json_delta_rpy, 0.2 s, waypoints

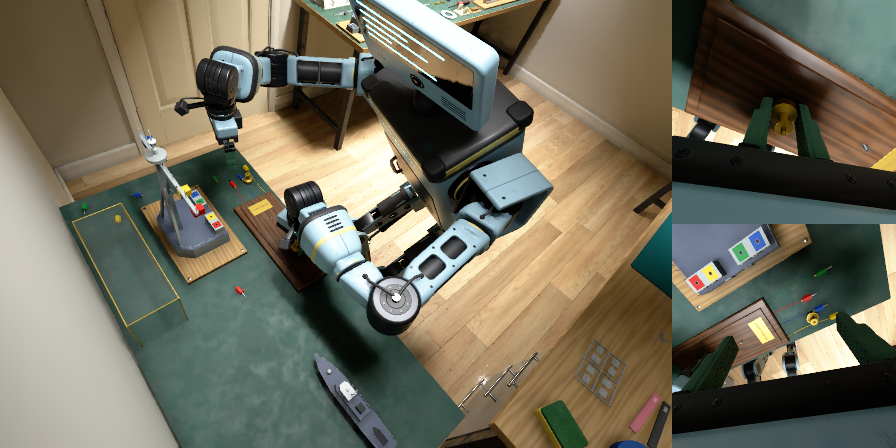R 576 -183 195, 0 0 -100, 0 -100 0, 110. L 458 61 37, 0 0 -100, 50 -87 0, 26. Base. Camera 710 538 889, -36 -48 -80, -90 40 17

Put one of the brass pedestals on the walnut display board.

{"right": {"position": {"x": 0.0, "y": 0.1, "z": 0.0}}, "left": {"position": {"x": -1.0, "y": 0.2, "z": 0.0}, "rotation": {"roll": 0.0, "pitch": 0.0, "yaw": -5.3}, "grip": 0.18}}
